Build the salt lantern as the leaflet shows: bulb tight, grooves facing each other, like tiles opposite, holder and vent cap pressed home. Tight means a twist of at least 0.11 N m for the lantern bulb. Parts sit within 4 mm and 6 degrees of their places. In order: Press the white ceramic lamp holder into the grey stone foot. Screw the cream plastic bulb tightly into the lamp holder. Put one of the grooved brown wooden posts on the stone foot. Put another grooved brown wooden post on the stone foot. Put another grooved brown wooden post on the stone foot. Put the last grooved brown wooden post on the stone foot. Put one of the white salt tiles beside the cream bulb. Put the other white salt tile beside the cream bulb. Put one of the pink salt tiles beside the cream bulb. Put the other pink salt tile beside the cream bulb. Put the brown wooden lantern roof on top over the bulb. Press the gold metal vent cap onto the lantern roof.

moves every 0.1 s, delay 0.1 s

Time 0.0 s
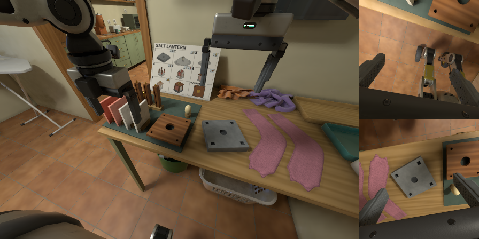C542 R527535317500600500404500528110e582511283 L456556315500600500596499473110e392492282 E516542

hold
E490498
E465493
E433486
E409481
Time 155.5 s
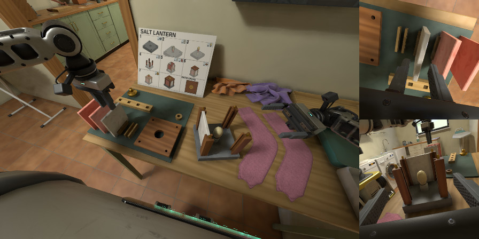C552 R576583314400501496496500600110e615557251 L432584330500600500406500534032e377529282 E514552

L500521498
L500520499
L500517500
L500512500
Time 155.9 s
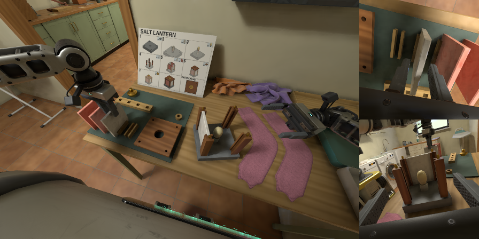C552 R576583314400501496496500600110e615557251 L432593330499600500406499534032e377531282 E514552

L500507500
L500503500
L500501500
hold
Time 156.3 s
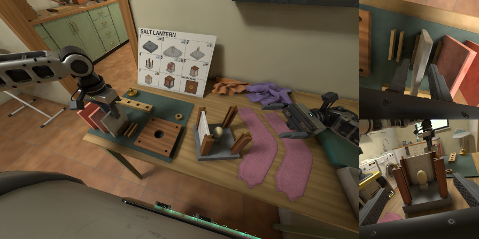C552 R576583314400501496496500600110e615557251 L432595330499600501406499534032e377531282 E514552

hold
L500500500500500500468
hold
hold
hold
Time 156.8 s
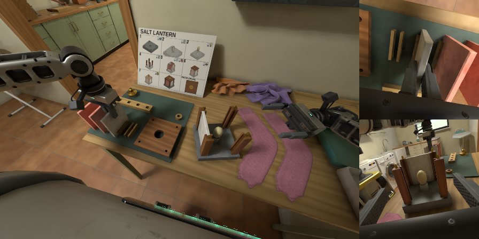C552 R576583314400501496496500600110e615557251 L432595330499600501406499534010e377531282 E514552

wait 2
L500499500
L500497500
L500493500
L500489500
L500487500
L500484501
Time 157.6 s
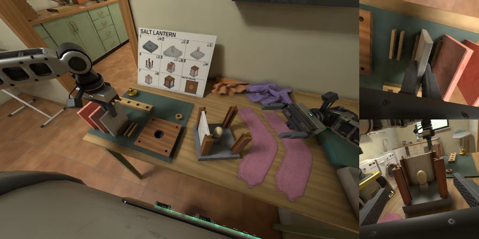C552 R576583314400501496496500600110e615557251 L431592329499600500406499534010e377530282 E514552

L500480501
L501477500
L503473499
L507471497
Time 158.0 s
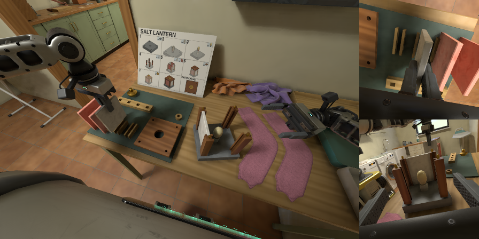C552 R576583314400501496496500600110e615557251 L432584330499600501406499534010e377529282 E514552

L517473497500499500500
L526478496500497500500e511489518
L533482494500496500500e513489522
L536483492500495500500e517491525
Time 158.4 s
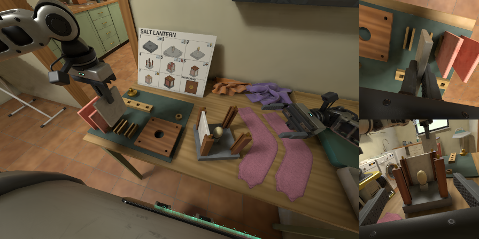C552 R576583314400501496496500600110e615557251 L439573328499600500405499532010e380526287 E514552

L539484491500495500500e520490527
L541483493500496500500
L540482493500496500500
L539482493500496499500
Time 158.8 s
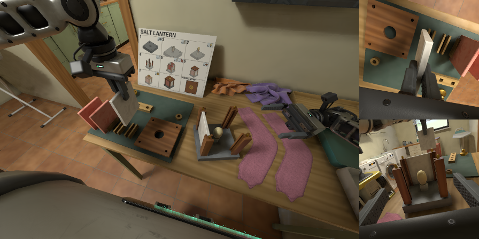C552 R576584314400501496496500600110e615557252 L456566325499600501403499525010e389522299 E514552

L537482493500496499500
L536481493500495500500
L538480493500495500500e534482519
L540482493500496500500e536481517
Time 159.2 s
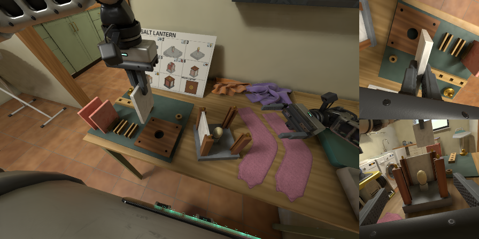C552 R576584314400501496496500600110e615557252 L472558321499600501402499518010e403516310 E514552

L540486494500496500500e538484515
L539490495500496499500e536487512
L537494496500497499500
L536497497501497500500
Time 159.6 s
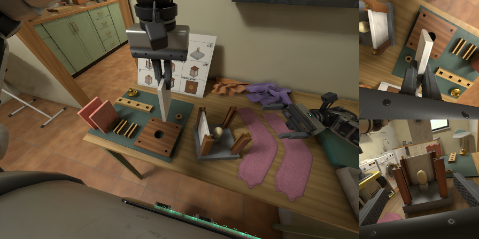C552 R576584314400501496496500600110e615557252 L492551318499600500401499511010e423508317 E514552

L536499496500497500500
L537499495500497499500
L536499495500497499500e534494502
L536499496500497500500e534493500
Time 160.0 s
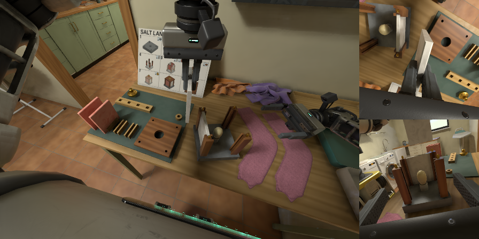C552 R576584314400501496496500600110e615557252 L508551316499600500400499506010e439506320 E514552

L536499497500497500500e535495499
L536499497501497500500e535496497
L536499498501497500500e535497495
L536498498500497499500
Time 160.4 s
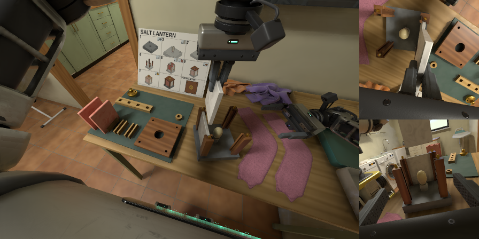C552 R576584314400501496496500600110e615557252 L524551315499600501400499502010e455504318 E514552

L535498497500497499500
L535500497
L533501498500498500500
L530501498500497500500
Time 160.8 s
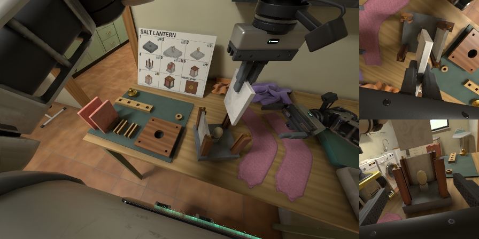C552 R576584314400501496496500600110e615557251 L538551314499600500400499498010e467505316 E514552

L520503498
L511506498
L504507500e502500499
L501507500
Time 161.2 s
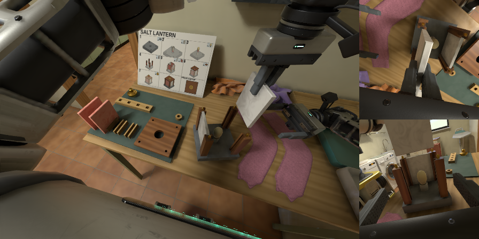C552 R576584314400501496496500600110e615557252 L548553313499600500400499496010e476506312 E514552

L499507499
L499507499
L499506500
L500505500
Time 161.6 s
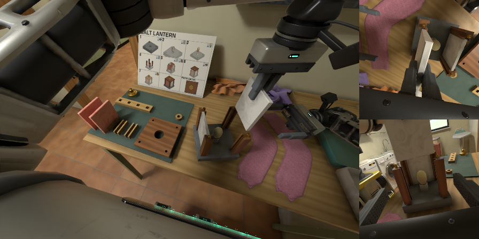C552 R576584314400501496496500600110e615557252 L548556313499600500400499496010e476508313 E514552

L501503500
L501502500
hold
hold
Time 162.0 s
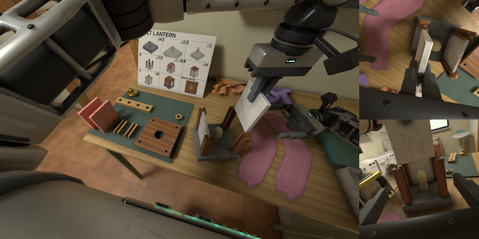C552 R576584314400501496496500600110e615557252 L548558313499600500400499496010e476509313 E514552

hold
hold
hold
L499499499
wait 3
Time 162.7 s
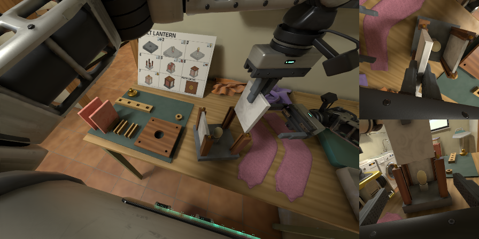C552 R576584314400501496496500600110e615557252 L548558313499600500400499496010e476509313 E514552

L501501500500499500500
L501502500
L501502501
L501502501
hold
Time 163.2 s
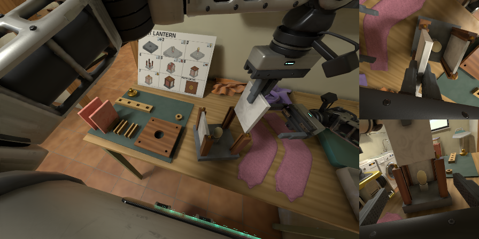C552 R576584314400501496496500600110e615557252 L548559313499600500400499495010e477509313 E514552

hold
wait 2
L499499500
hold
L499500500
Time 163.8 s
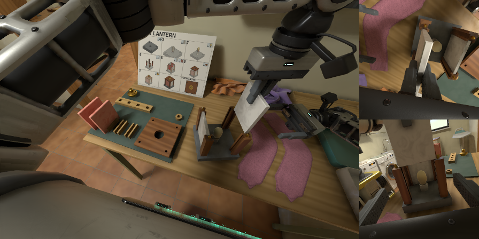C552 R576584314400501496496500600110e615557252 L548560313499600500400499495010e477509313 E514552

L500502499
L500503499
L500503500
L500502500
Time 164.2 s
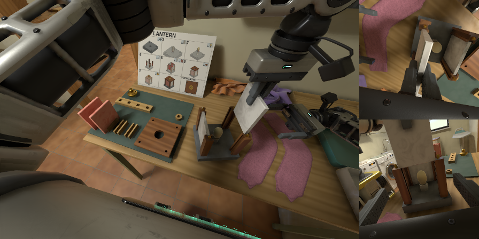C552 R576584314400501496496500600110e615557252 L548561313499600500400499495010e477510313 E514552

L500501500
hold
hold
hold
L500501500
